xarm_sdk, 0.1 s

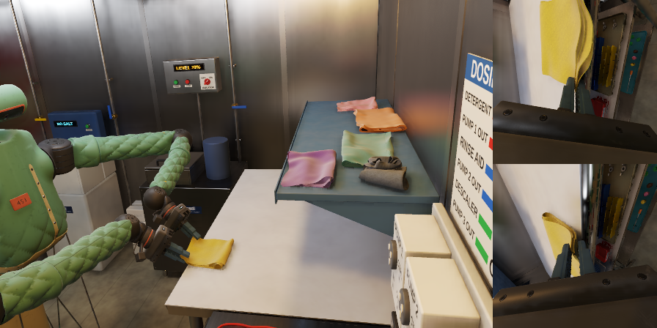R 721 3 925, 76 26 -60, -57 -19 -80, 13. L 707 135 920, 77 -17 -62, -60 13 -79, 5. Base. Camera 1285 -1011 1646, -29 89 -34, 96 28 -8
right.set_servo_cartesian([721.3, 3.1, 925.1, -126.9, 0.3, -71.3])
right.set_gripper_position(104)
left.set_servo_cartesian([707.1, 134.9, 920.0, -128.0, -0.1, -102.3])
left.set_gripper_position(36)
base.move(0.0, 0.0, 0.0)

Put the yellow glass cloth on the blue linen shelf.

right.set_servo_cartesian([718.3, 1.7, 921.4, -127.2, 0.1, -71.3])
right.set_gripper_position(49)
left.set_servo_cartesian([707.2, 135.0, 919.6, -128.1, -0.1, -102.3])
left.set_gripper_position(46)
base.move(-0.1, 0.0, 0.0)
